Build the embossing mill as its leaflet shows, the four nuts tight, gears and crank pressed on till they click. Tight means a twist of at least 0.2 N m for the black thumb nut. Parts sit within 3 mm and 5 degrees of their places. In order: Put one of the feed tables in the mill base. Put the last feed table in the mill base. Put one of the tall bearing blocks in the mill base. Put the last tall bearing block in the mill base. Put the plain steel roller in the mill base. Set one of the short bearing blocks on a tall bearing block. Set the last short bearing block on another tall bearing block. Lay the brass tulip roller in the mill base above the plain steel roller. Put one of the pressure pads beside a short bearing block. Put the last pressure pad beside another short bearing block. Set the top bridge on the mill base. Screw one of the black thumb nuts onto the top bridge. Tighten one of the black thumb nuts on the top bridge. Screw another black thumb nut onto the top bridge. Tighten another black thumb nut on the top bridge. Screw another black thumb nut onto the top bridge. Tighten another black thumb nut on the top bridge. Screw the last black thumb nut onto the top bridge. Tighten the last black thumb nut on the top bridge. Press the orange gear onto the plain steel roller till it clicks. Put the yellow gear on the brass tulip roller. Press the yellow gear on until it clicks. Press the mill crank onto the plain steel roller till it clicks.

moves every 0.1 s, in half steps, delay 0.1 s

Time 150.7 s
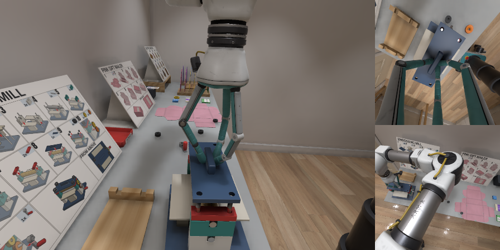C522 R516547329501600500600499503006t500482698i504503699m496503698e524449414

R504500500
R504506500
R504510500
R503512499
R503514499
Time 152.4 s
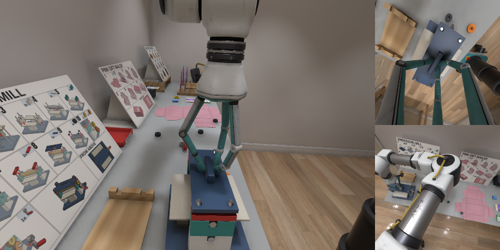C522 R516553329501600499600500502006t500482698i504503699m496503698e525451413

R503506499
R503504499
hold
hold
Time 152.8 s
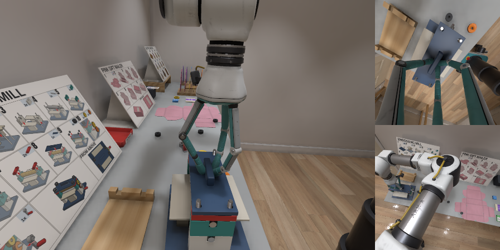C522 R516554329501600499600499502006t500482698i504503699m496503698e525452413

hold
R503498499t500513496i483490492m516490492
Rt500505499i494496498m505497498
Rt500499500i501500500m499500500
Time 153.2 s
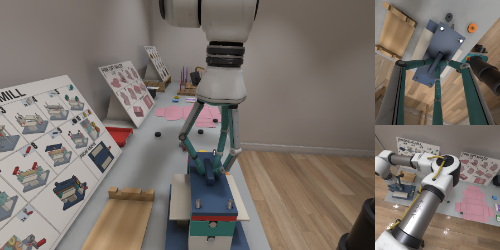C522 R516554329501600499600499502006t500482698i504503699m496503698e525452413

Rt500499500i501500500m499500500
Rt500498500i502501500m499500500
Rt500498500m498501500
Rt500494500i506503500m493503500
Rt500491500i516509499m483509500
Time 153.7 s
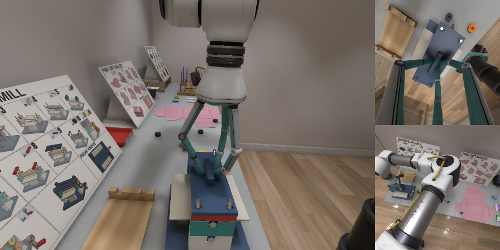C522 R516554329501600499600499502012t500478699i506505699m494505699e525452413

Ri515508500m486507501
Rt500498500i510505500
R503494499t500502500
R502472501500498500500t500504501
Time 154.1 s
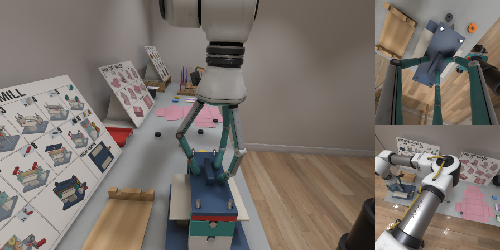C522 R516554329501600499600499502040t500470699i521513699m479513700e525452413

R500450509500492500500t500504501
R493440537500476500500
R485446569500456500500t500501500
R477464601502436501500e542472594
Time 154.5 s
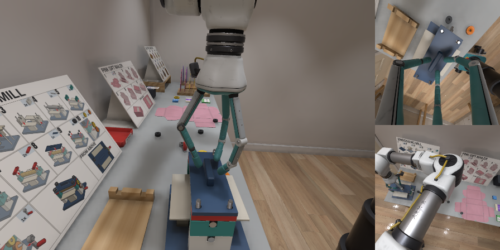C522 R516549331501600499600499506038t500475700i522513699m478513700e525450416

R473482622502424501500
R470504630502418501500
R471526628502420501500
R477562606502432501500
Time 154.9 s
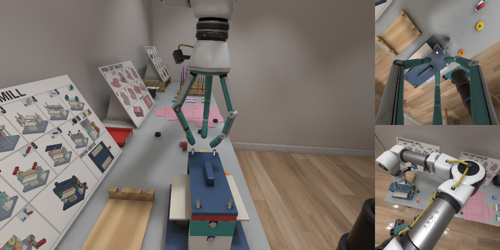C522 R512545348500600499591500542038t500475700i522513699m478513700e533446431

R485590578502450501500
R492598544502470501500
R497588521
R502558505499494502500
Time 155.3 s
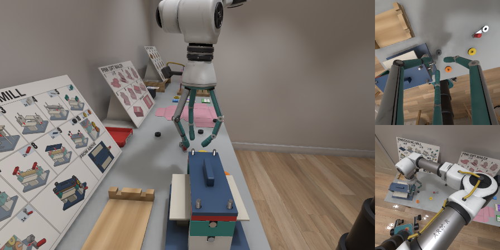C522 R508557363501600500573499568038t500475700i522513699m478513700e538450439

hold
R503510499
hold
hold
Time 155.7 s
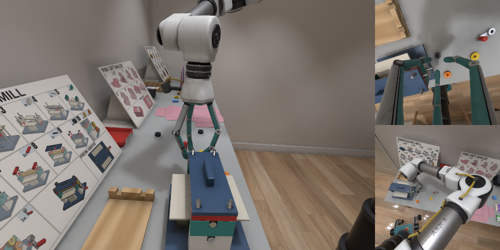C522 R508564364500600500572500570038t500475700i522513699m478513700e538453438

hold
R503516499e497504494
R503536499e494510490
R503558499
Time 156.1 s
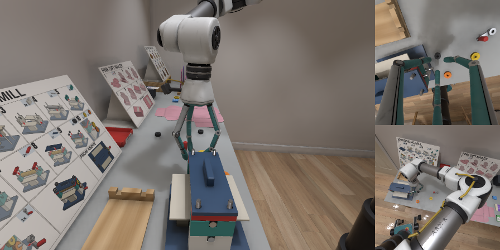C522 R508566364500600500572500570038t500475700i522513699m478513700e538453438

R503570499
R503572499
R503570499
R503560499
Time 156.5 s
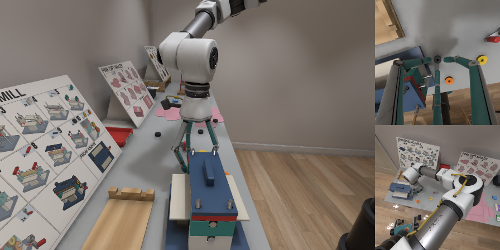C522 R508577364500600500572500570038t500475700i522513699m478513700e536457435

R503546499
R503528499
hold
hold
